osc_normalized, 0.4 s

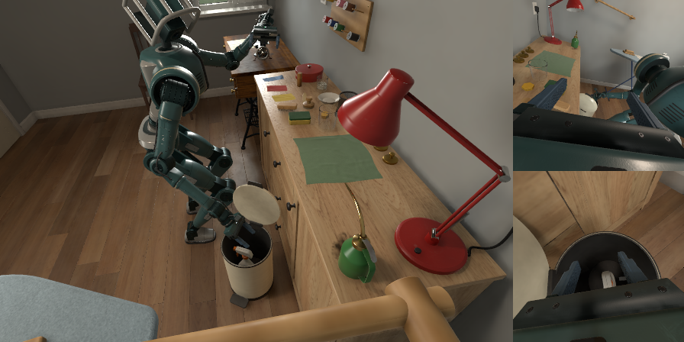R 246 -476 406, 59 -32 -74, -47 -88 0, 69. L 444 86 1072, -23 -95 -23, -97 21 11, 110. Camera 233 -1217 1461, 7 75 -66, 99 -15 -6

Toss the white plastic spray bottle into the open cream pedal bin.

[-0.006, 0.005, 0.455, 0.000, 0.000, 0.000, -1.00, 0.000, 0.000, 0.000, 0.000, 0.000, 0.000, -1.00]
